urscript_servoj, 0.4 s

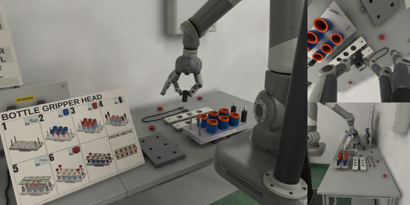R joints 29 -1 28 123 -17 54 -56, 500 -11 196, 19 -4 -98, 72 69 11, 18, tips 0 -22 175, 30 98 176, 0 19 178, -30 95 176. Torso joints 750. Base. Camera -268 625 524, 80 -48 -36, -53 -85 -4
servoj([0.4976, -0.0200, 0.4950, 2.1524, -0.2961, 0.9468, -0.9822])
rq_move(225)
set_thumb([0.000, -0.022, 0.175])
set_index([0.030, 0.098, 0.176])
set_middle([0.000, 0.019, 0.178])
set_ring([-0.030, 0.095, 0.176])
set_torso([0.750])
set_base([0.000, 0.000, 0.0000])

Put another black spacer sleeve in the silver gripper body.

servoj([0.4525, -0.1612, 0.5419, 2.2459, -0.3293, 1.0496, -0.8212])
rq_move(249)
set_thumb([0.000, -0.014, 0.172])
set_index([0.030, 0.097, 0.176])
set_middle([0.000, 0.004, 0.173])
set_base([0.000, 0.000, -0.0002])
